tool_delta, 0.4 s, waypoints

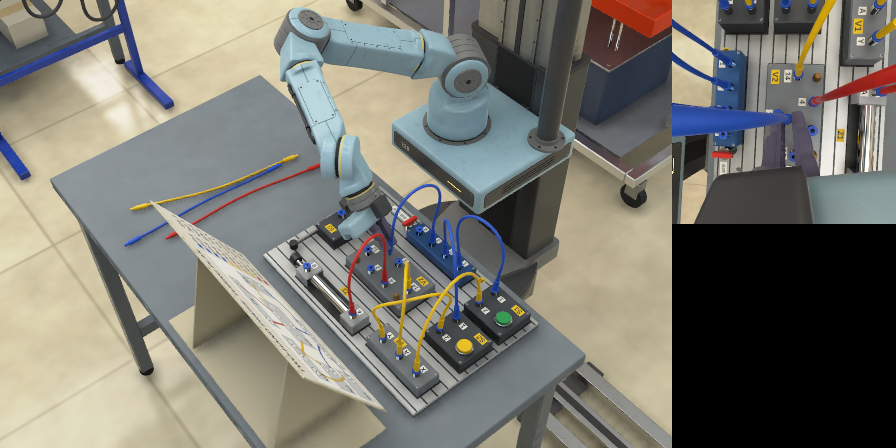R 36 1278 1109, 45 78 -43, -64 -5 -77, 8. Base. Camera 1398, -4 74 67, 100 5 0

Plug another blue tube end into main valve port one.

R493482522503503506492 B500500500
